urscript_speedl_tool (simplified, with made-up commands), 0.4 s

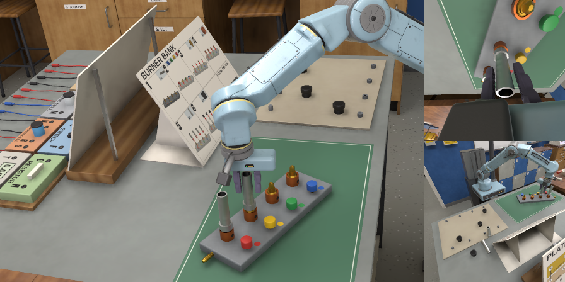R -19 748 1029, 0 100 0, 99 0 -13, 31. Base. Camera 860, -6 52 85, 99 11 0

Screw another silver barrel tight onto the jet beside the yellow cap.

speedl(in_tool([-0.012, 0.001, 0.000, 0.00, -0.01, -0.74]), a=5)
rq_move(147)
set_base([0.000, 0.000, 0.000])
